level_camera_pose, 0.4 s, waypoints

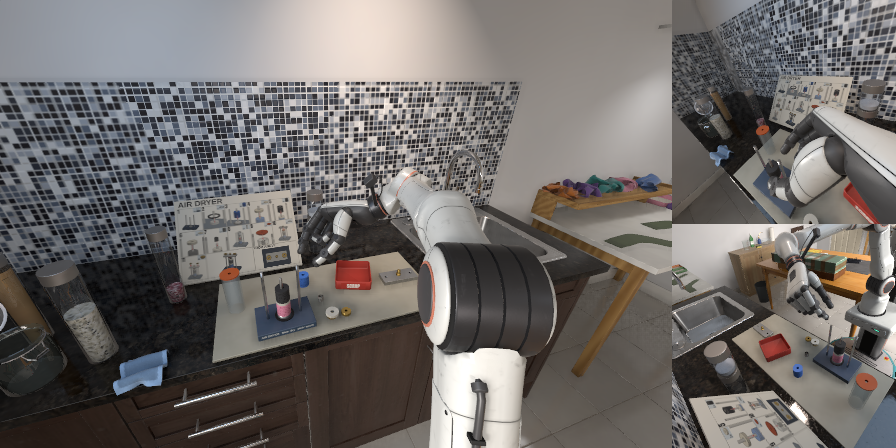R -64 393 597, -56 70 -45, -62 0 78, 28, tips 22 32 176, 22 101 178, 9 62 105, -14 57 94, -30 55 84. Camera 618, 0 46 89, 100 0 0
R484598399444570455438500578028t500500500i500500500m500500500r500500500l500500500

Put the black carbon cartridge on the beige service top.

R468599398450569448428500569029m500500499l500500499
